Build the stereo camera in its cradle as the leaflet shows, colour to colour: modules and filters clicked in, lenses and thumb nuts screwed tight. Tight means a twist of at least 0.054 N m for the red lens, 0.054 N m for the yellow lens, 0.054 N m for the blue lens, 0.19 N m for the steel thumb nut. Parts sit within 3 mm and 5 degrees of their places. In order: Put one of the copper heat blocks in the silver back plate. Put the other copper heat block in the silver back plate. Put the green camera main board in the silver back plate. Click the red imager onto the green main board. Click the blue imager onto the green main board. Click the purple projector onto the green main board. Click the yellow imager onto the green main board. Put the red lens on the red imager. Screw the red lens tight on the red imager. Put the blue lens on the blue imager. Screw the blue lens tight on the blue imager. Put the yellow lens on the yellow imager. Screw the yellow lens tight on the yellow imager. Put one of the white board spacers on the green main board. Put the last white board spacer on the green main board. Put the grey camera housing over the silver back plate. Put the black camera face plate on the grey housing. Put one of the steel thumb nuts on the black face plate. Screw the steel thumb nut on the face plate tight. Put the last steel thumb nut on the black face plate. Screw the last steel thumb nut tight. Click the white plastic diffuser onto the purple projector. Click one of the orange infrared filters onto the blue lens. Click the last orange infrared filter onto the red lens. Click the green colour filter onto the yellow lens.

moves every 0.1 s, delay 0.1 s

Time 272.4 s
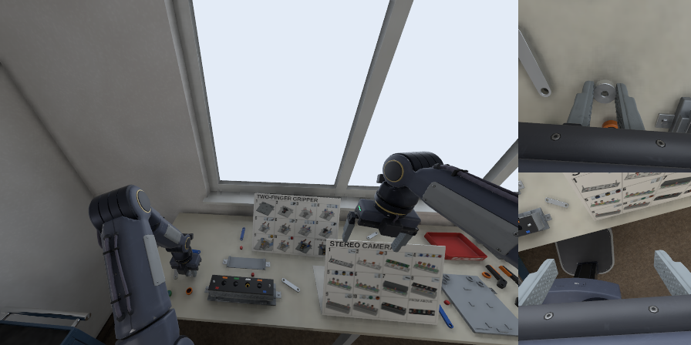C534 R572604318500600500597500476110e581541240 L424701348500600499600500492023e421570317

L500466499
L500474499500500500500
L501485499
hold
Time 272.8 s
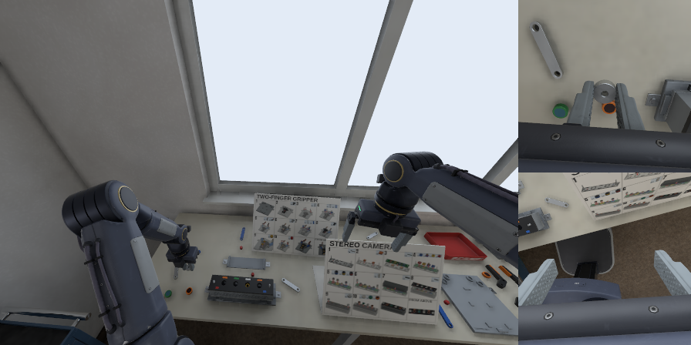C534 R572604318500600500597500476110e581541240 L424689348500600499600500492023e422562310

L500499499
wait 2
L500499499
L500498499500499500500
L502493497501493500500
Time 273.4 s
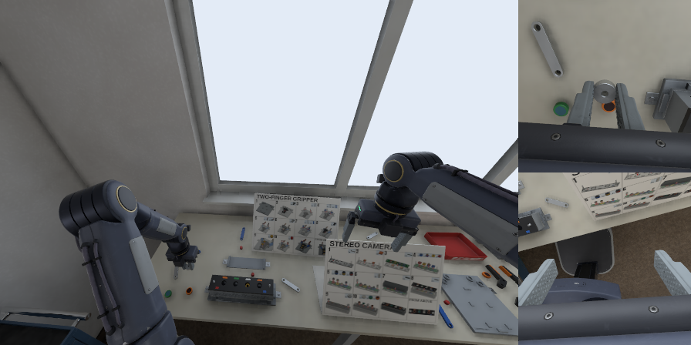C534 R572604318500600500597500476110e581541240 L424689348500600499600500493023e422562310

L503489495501486501500
L506486493501477501500
L507487491500470500500
L507489492500466500500
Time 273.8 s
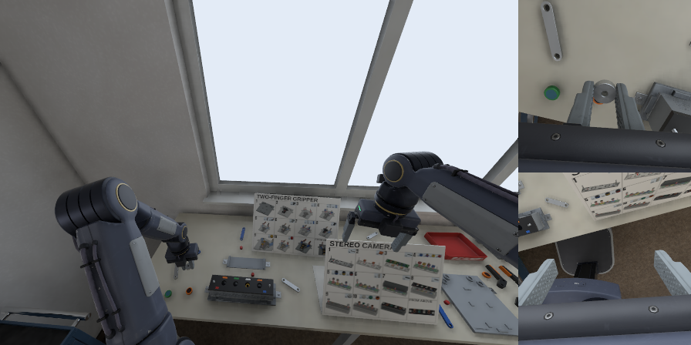C534 R572604318500600500597500476110e581541240 L426684345499600500597500526023e426557307

L508492493500465500500
L508494494500465500500
L508496495500465499500
L509497496500465499500
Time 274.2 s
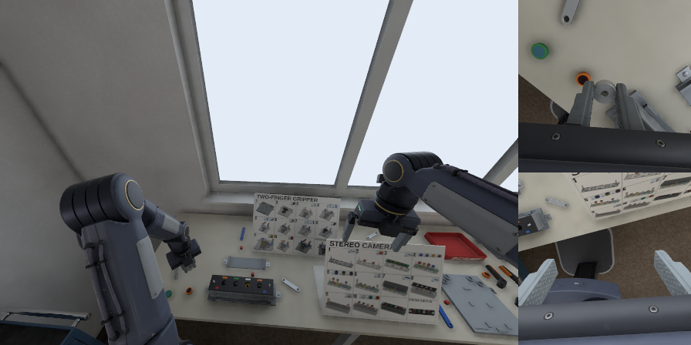C534 R572604318500600500597500476110e581541240 L429682343500600500570500571023e432554306

L509497496500465500500
L510498496500465500500
L511498497500465500500
L513498497500465500500
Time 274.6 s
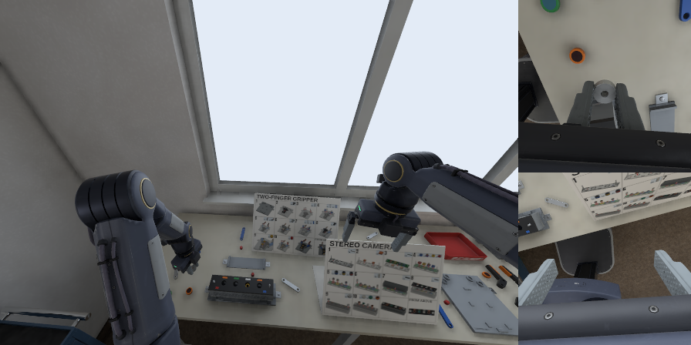C534 R572604318500600500597500476110e581541240 L434681342500600500523500597023e439552306

L515497495500465500500
L517495494500465500500e518495498
L519494493500466500500e519494495
L521492491500466500500
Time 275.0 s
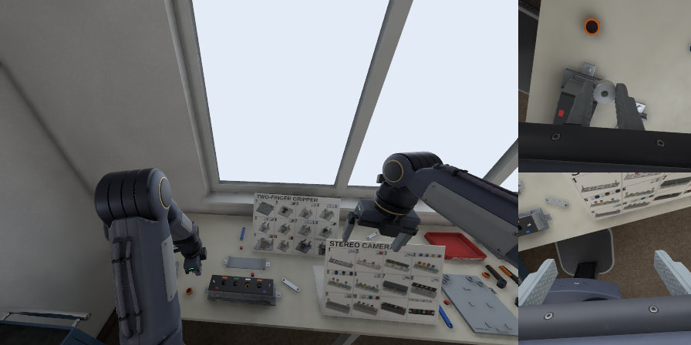C534 R572604318500600500597500476110e581541240 L441679339500600500470501596023e448550305

L523489490500466500500
L523488488500469500500
L522488488500473500500
L517492490500481500500
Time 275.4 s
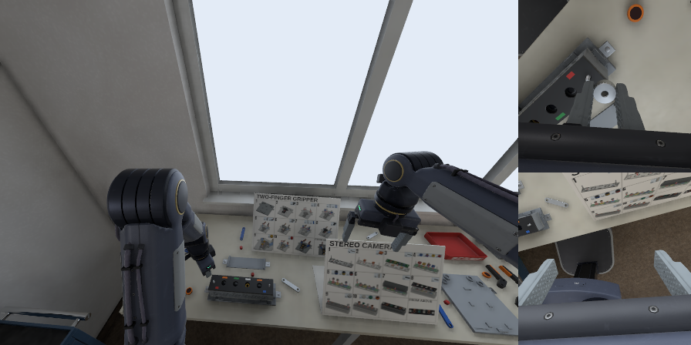C534 R572604318500600500597500476110e581541240 L451674335500600500430500572023e458546299

L511496493500488500500
L504498496500494500500
L501499498
hold
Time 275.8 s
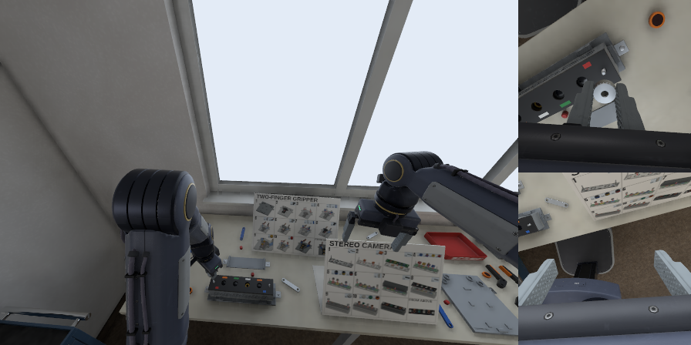C534 R572604318500600500597500476110e581541240 L454673333500600500422500563023e461545297

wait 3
L499500499
hold
L499500499
hold
hold
L500507499
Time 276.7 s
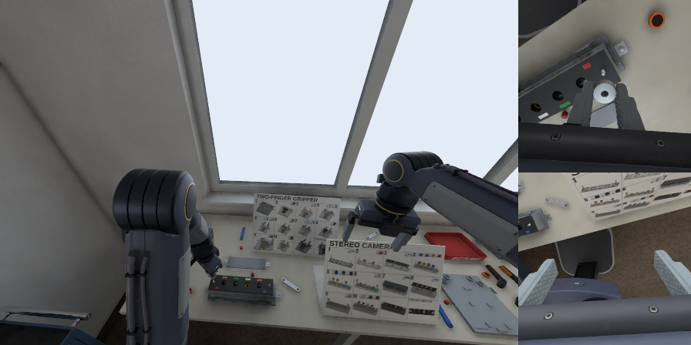C534 R572604318500600500597500476110e581541240 L453674333500600500423500563023e461546298

L501515499
L501521499
L501524499
L500520499
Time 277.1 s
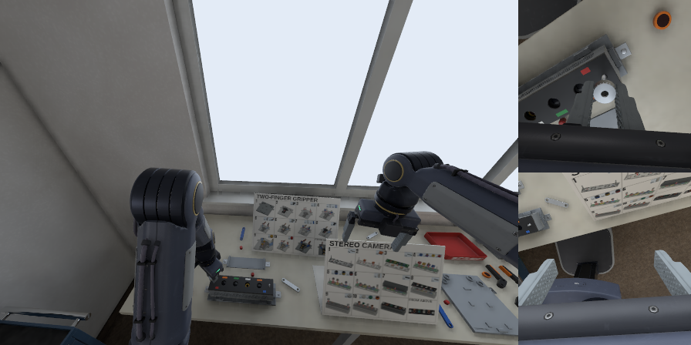C534 R572604318500600500597500476110e581541240 L454683333500600499423500563023e461551306

L500513500
L500508499
L500506499
L500504499
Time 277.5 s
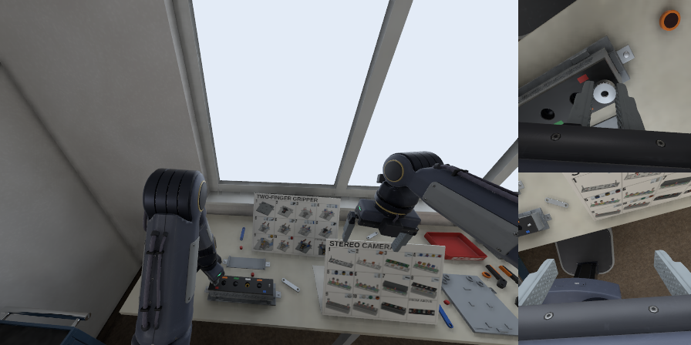C534 R572604318500600500597500476110e581541240 L454687333500600500423500563023e461554311

hold
hold
hold
L499500499500522500500
L499500499500544500500
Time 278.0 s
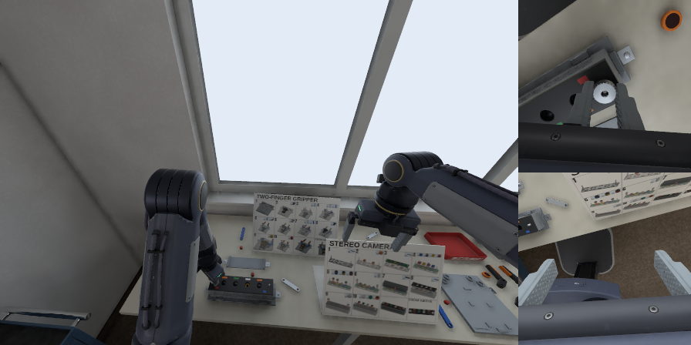C534 R572604318500600500597500476110e581541240 L454687333500600500431500573023e460554311

L499501499500552500500
L499500499500552500500
L499500500500553500500
L499501500500553500500e481502501
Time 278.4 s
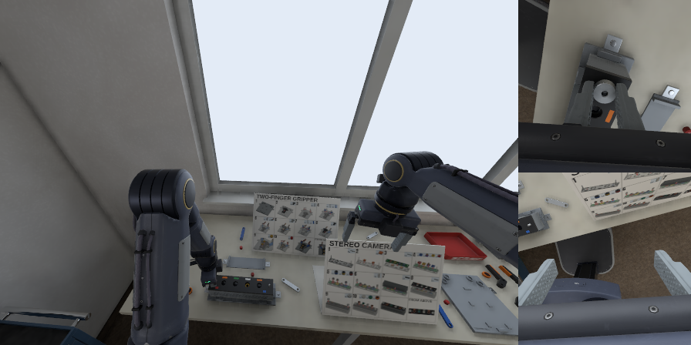C534 R572604318500600500597500476110e581541240 L454687333500600500504500600023e453554311

L499501500500553500500
L499501500500552500500
L499501500500552500500
L499501500500552500500
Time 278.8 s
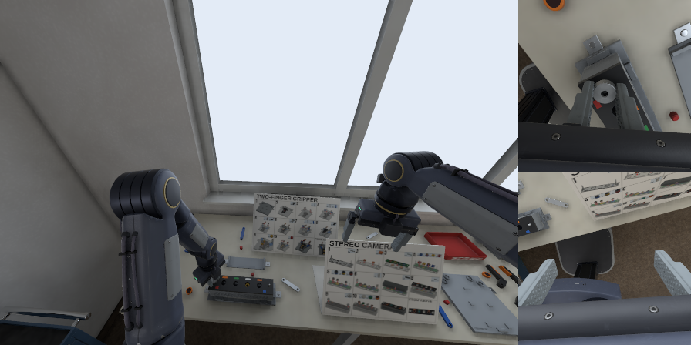C534 R572604318500600500597500476110e581541240 L454687333500600500574500567023e445554311

L499501500500553500500
L499501500500551500500
L499501500500553500500
L500501500500553500500
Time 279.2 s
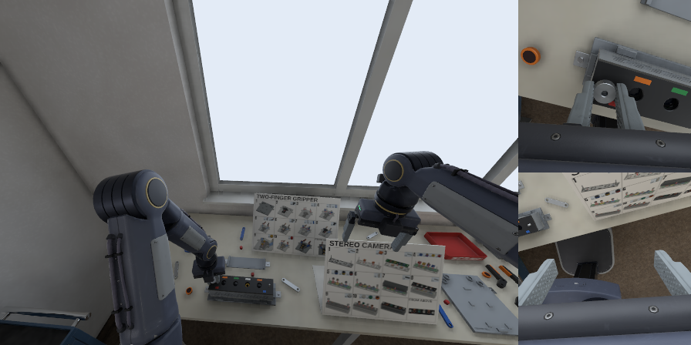C534 R572603318500600500597500476110e581541240 L454687333500600500600500493023e438556310

L500501500501553500500
L500501500501553500500
L500501500500553500500
L500501500500553500500
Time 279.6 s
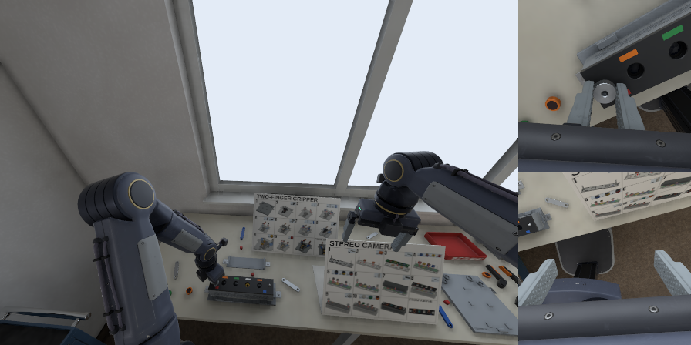C534 R572603318500600500597500476110e581541240 L454687333500600500565500424023e431557310

L500501500500554500500
L500501500500552500500
L500501499500552500500
L500501499500552500500
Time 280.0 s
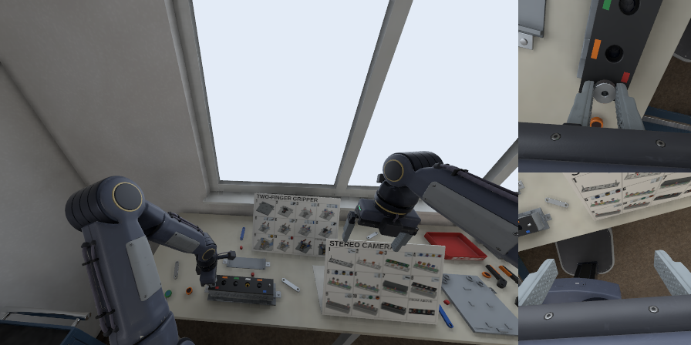C534 R572603318500600500597500476110e581541240 L454687333500600500490500400023e425560310

L500501499500553500500e484509500
L500501499500554500500
L500501499500552500500
L500501499500553500500
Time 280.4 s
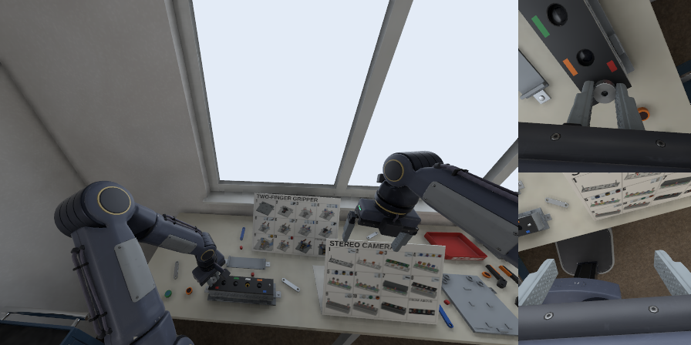C534 R572603318500600500597500476110e581541240 L454687333500600500422500438023e419563309

L500501498500553500500
L500501498500553500500
L500501498500553500500
L500501498500553500500
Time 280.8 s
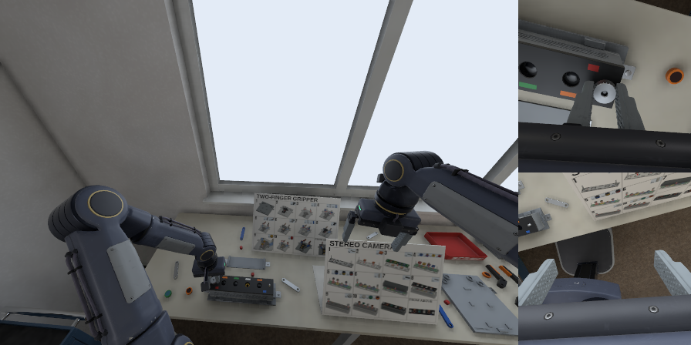C534 R572603318500600500597500476110e581541240 L454687333500600500401500514023e415565309

L500501498500551500500
L499501498500549500500
L499501498500530500500
L499501498500511500500
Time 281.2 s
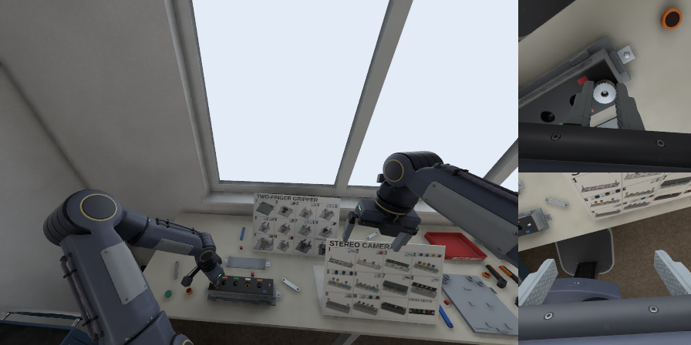C534 R572603318500600500597500476110e581541240 L454687333500600500429500571023e412568308

hold
hold
hold
L499501498499499500514
L499501498499499500508
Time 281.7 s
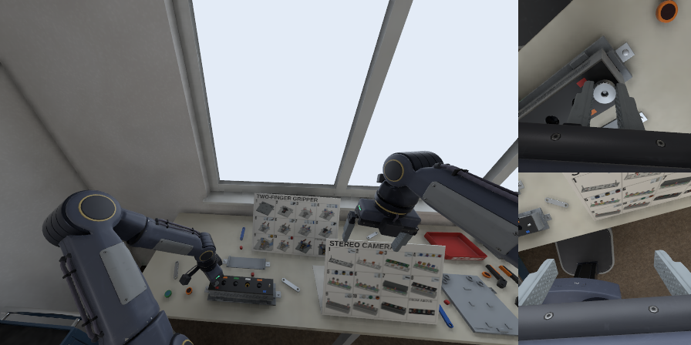C534 R572603318500600500597500476110e581541240 L454687333500600500431500572023e411568308

hold
hold
hold
hold
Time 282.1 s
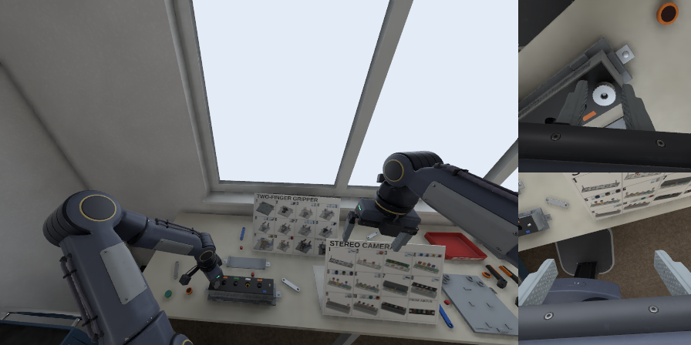C534 R572603318500600500597500476110e581541240 L454688333500600499430501572031e411568309

hold
L500499499500486501500e500500501
L500499499500465501500
L501499499501451500500
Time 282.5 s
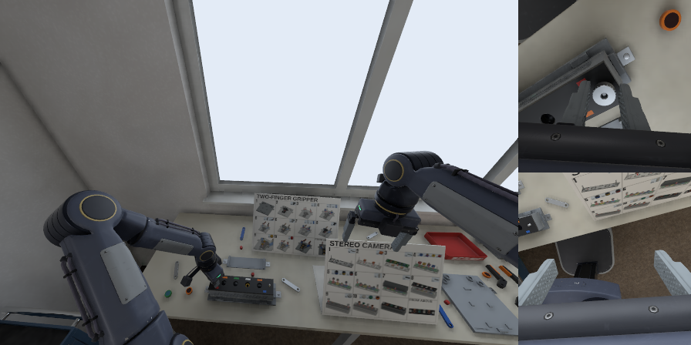C534 R572603318500600500597500476110e581541240 L454688333500600499415500553031e412568309

L500499500501446500500
L500499499500445500500
L500499499500447500500
L500499499500446500500
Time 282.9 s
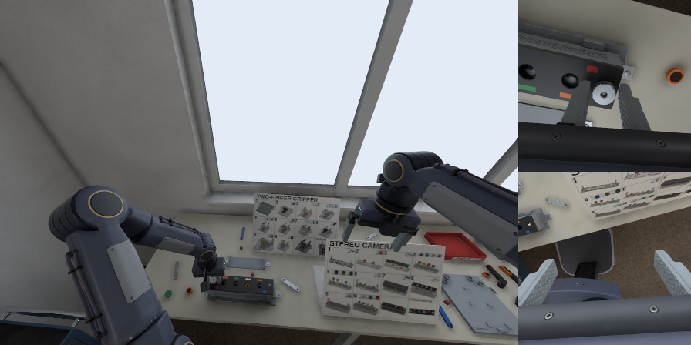C534 R572603318500600500597500476110e581541240 L454688333500600500403500474031e417564309

L500500499500446500500
L500500499500446500500
L500499499500447500500e509495502
L500499499500446500500
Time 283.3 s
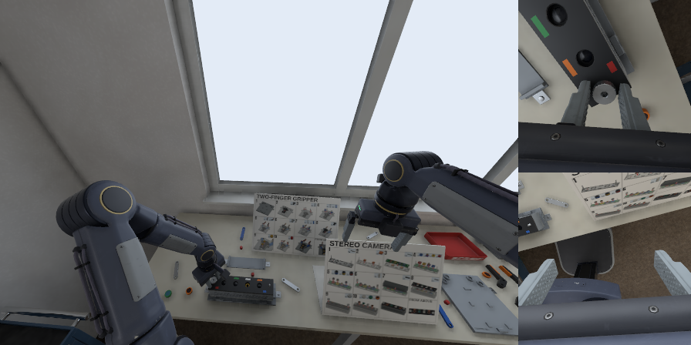C534 R572604318500600500597500476110e581541240 L454688333500600500453500412031e422562310

L500499499500447500500
L500499499500447500500
L500499499500446500500
L500500499500446500500
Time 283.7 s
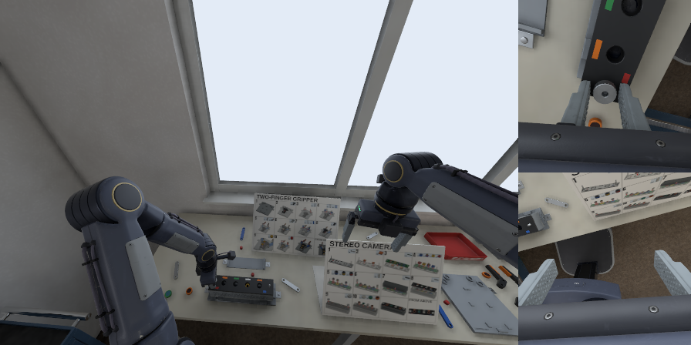C534 R572604318500600500597500476110e581541240 L454688333500600500533500405031e428559310

L500500499500447500500
L500499499500446500500
L500499499500448500500
L500499499500447500500
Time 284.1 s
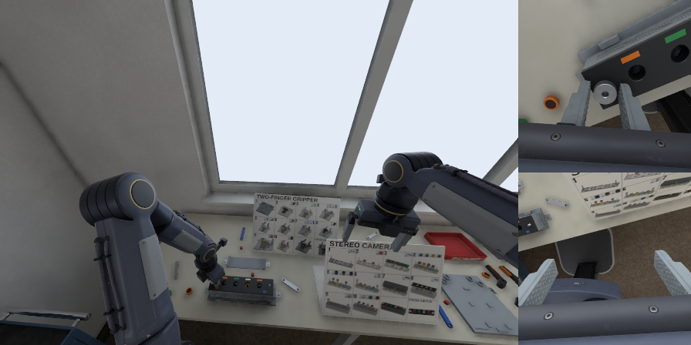C534 R572604318500600500597500476110e581541240 L454688333500600500591500459031e435557311

L500499499500447500500e513497501
L500499499500445500500
L500500499500446500500
L500500499500448500500
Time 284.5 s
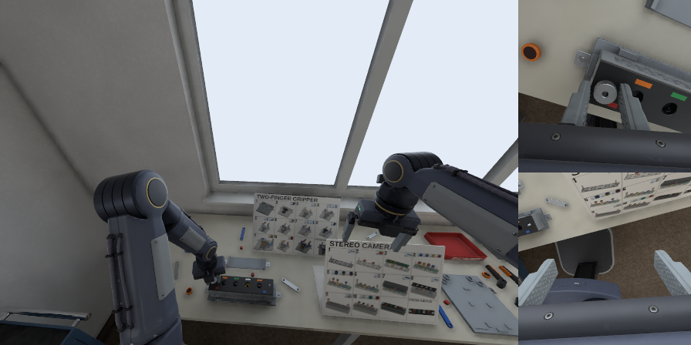C534 R572604318500600500597500476110e581541240 L454688333500600500592500539031e442555311

L500499499500448500500
L500499499500446500500
L500499500500447500500
L500500500500447500500
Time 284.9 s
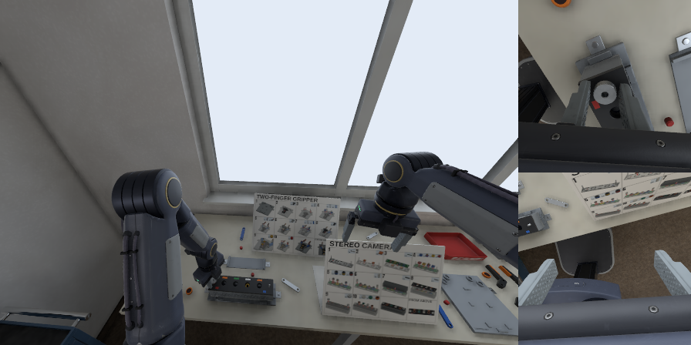C534 R572604318500600500597500476110e581541240 L454688333500600499536501593031e449554311

L500500499501446500500
L500499499501446500500
L500499499500447500500
L500500499500448500500
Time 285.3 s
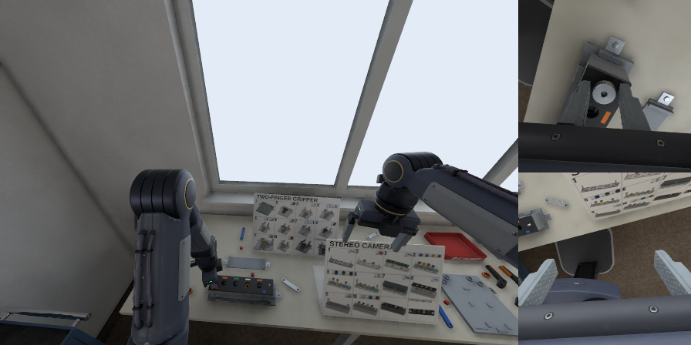C534 R572604318500600500597500476110e581541240 L454688333500600500456500590031e457554311

L500499499500447500500e513501500
L499499499500447500500
L499499499501447500500
L500500499501460500500
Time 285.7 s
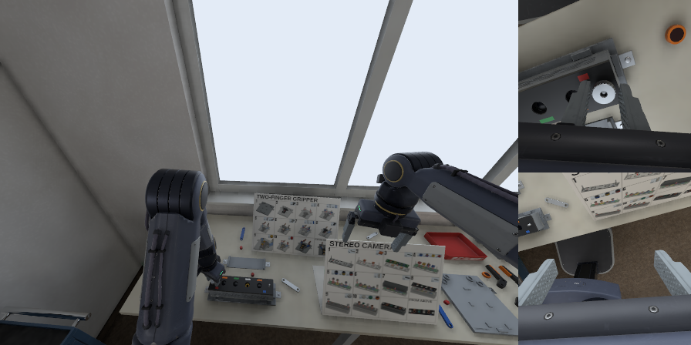C534 R572604318500600500597500476110e581541240 L454688333500600500405500530031e463554311

L500500499500483500500
hold
hold
L500499499500500500469
hold
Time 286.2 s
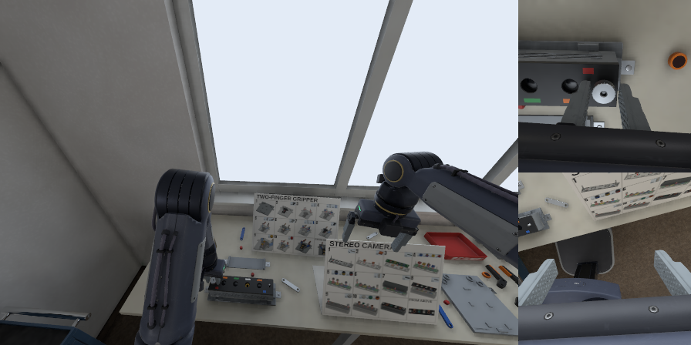C534 R572604318500600500597500476110e581541240 L454688333500600500401500514031e465555311

hold
hold
hold
hold
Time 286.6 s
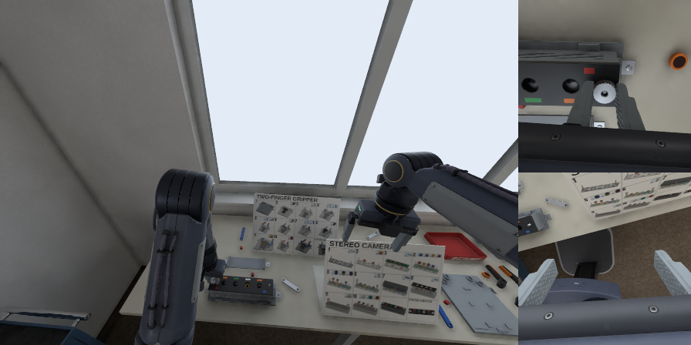C534 R572604318500600500597500476110e581541240 L454688333500600500401500514023e465555311

L499500499500501500500
L499500499500514500500
L499500499500535500500
L499501499500550500500
L499501499500553500500
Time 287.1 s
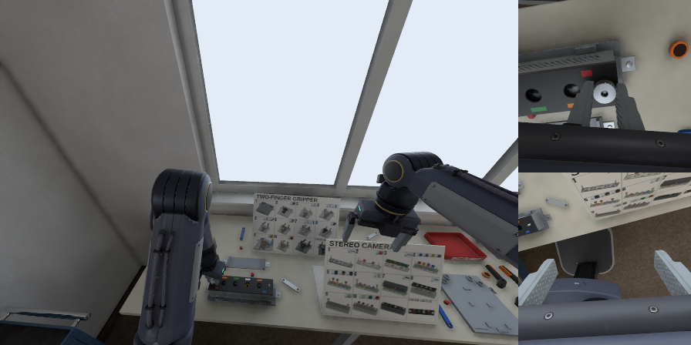C534 R572604318500600500597500476110e581541240 L454688333500600500412500547023e461554311

L499501499500554500500
L499501499500553500500
L499501499500553500500
L499501499500554500500
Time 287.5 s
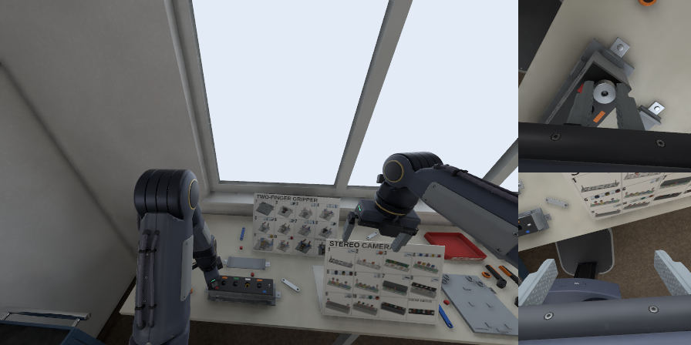C534 R572604318500600500597500476110e581541240 L454688333500600500474500597023e454554311

L499501499500554500500e481502501
L499501499500554500500
L499501499500554500500
L499501499500553500500
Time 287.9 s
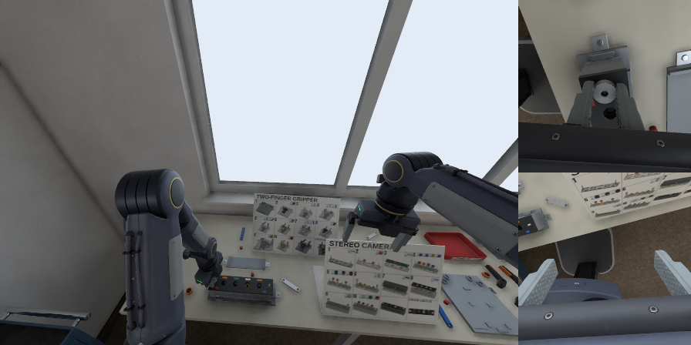C534 R572604318500600500597500476110e581541240 L454688333500600500553500585023e446554311

L499501499500553500500
L499501499500553500500
L499501499500554500500
L500501499500553500500
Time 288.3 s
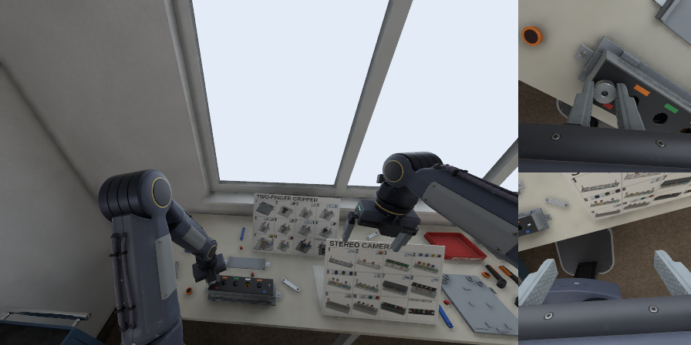C534 R572604318500600500597500476110e581541240 L454688333500600500598500521023e439555311

L500501499500554500500
L500501499500554500500
L500501499500554500500
L500501499500553500500
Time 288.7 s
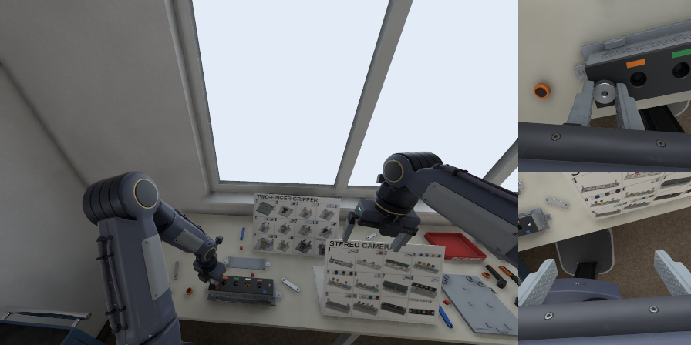C534 R572604318500600500597500476110e581541240 L454688333500600500582500443023e432557310

L500501499500554500500
L500501499500553500500e482508500
L500501499500554500500
L500501499500553500500
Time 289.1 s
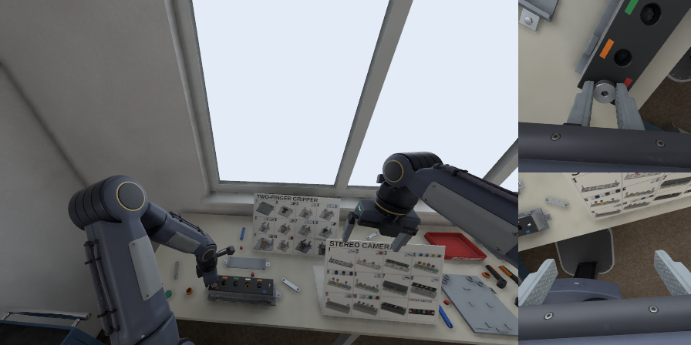C534 R572604318500600500597500476110e581541240 L454688333500600500516500401023e425560310

L500501499500554500500
L500501498500553500500
L500501498500554500500
L500501498500554500500
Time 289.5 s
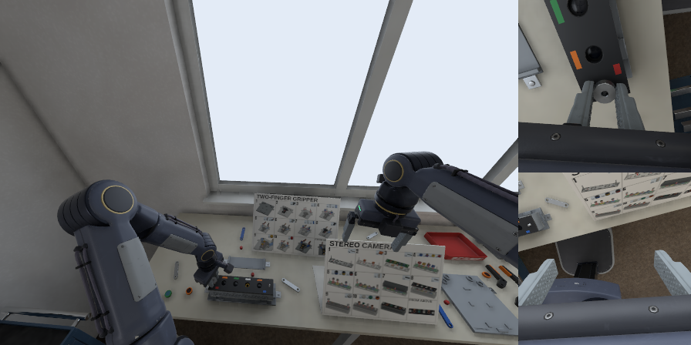C534 R572604318500600500597500476110e581541240 L454688333500600500439500421023e420563309

L500501498500553500500
L500501498500553500500
L500501498500554500500
L500501498500554500500
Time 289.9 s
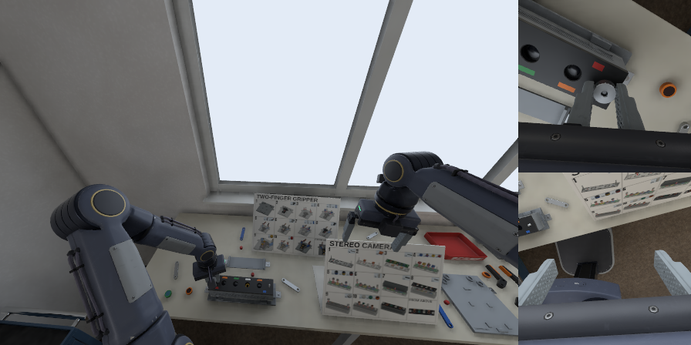C534 R572604318500600500597500476110e581541240 L454688333500600500401500489023e415565309

L500501498500554500500e487510500
L500501498500553500500
L500501498500540500500
L500501498499517500500
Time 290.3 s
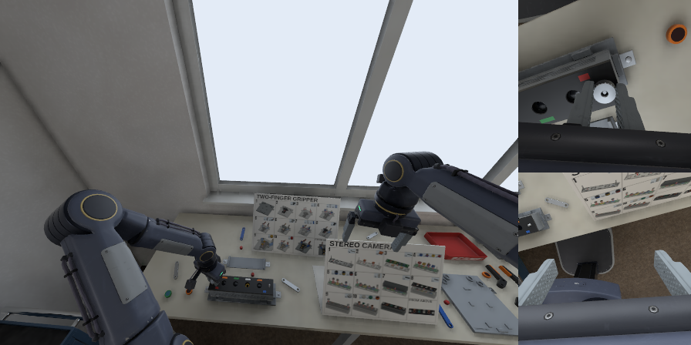C534 R572604318500600500597500476110e581541240 L454688333500600500422500563023e411568309

hold
L500501498500500500500
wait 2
L500501498500500500515
L499501498500500500508
